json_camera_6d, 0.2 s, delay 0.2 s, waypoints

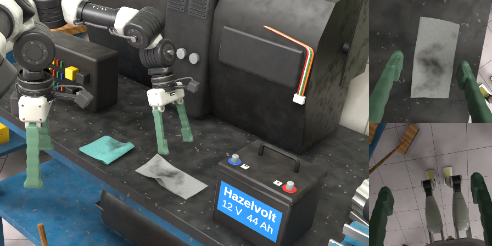R -292 80 1019, -9 88 47, 8 47 -88, 124. L -24 55 1392, 18 95 25, -65 31 -70, 87. Camera 1669, 9 -88 -46
{"right": {"position": [-0.292, 0.080, 1.019], "rotation": [0.993, 0.043, 0.112, 0.078, 0.474, -0.877], "gripper": 0.124}, "left": {"position": [-0.024, 0.055, 1.392], "rotation": [0.741, 0.032, -0.671, -0.647, 0.306, -0.699], "gripper": 0.087}}

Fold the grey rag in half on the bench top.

{"right": {"position": [-0.291, 0.080, 1.019], "rotation": [0.993, 0.043, 0.111, 0.078, 0.474, -0.877], "gripper": 0.124}, "left": {"position": [-0.036, 0.013, 1.368], "rotation": [0.705, -0.116, -0.700, -0.646, 0.303, -0.701], "gripper": 0.121}}
